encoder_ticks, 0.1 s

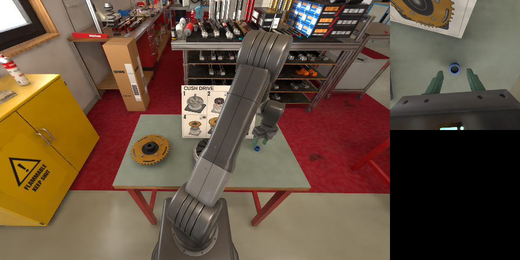R joints 34 48 85 0 47 -52, 452 -346 49, 0 0 -100, 30 -95 0, 53. Torso joints 449. Base. Head 0 45. Camera -87 -2 693, 71 0 -71, 0 -100 0
2437,2594,3011,2045,2586,1461,53,449,0,0,2048,2049,2560

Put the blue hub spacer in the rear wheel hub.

2437,2598,3014,2046,2581,1461,49,449,0,0,2048,2048,2560
